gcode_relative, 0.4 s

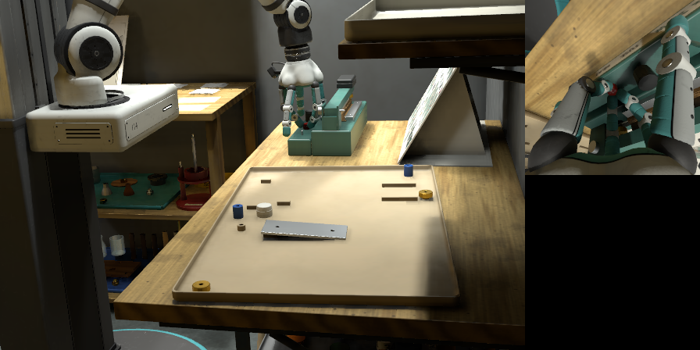R 442 320 58, 8 1 -100, 100 -1 8, 12, tips 0 -13 146, 100 -32 140, 8 11 146, -9 12 147, -90 -29 145. Base. Camera 762 -1355 438, -24 93 -29, 97 23 -6

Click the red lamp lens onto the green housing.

G91 G1 X-0.2 Y-0.2 Z0.7 A-0.1 B0.1 C0.0 S10.6
M100 (thumb) 0.5 -9.5 4.5
M100 (index) -0.7 0.3 -0.5
M100 (middle) 4.9 7.5 4.3
M100 (ring) -7.2 8.5 5.7
